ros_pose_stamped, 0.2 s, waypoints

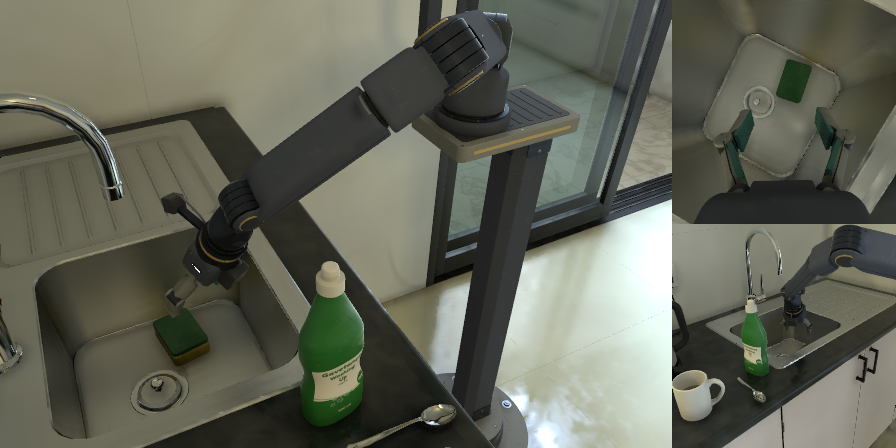R 641 61 852, 29 -42 -86, -86 -50 -5, 78. Camera 742 760 1473, -35 -72 -59, -90 44 -1
pose: {position: {x: 0.6409, y: 0.0605, z: 0.8521}, orientation: {x: 0.833, y: -0.486, z: 0.239, w: 0.112}}
gripper: {position: 0.0780}

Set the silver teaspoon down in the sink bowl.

pose: {position: {x: 0.5762, y: 0.1199, z: 0.8932}, orientation: {x: 0.885, y: -0.406, z: 0.208, w: 0.096}}
gripper: {position: 0.0643}
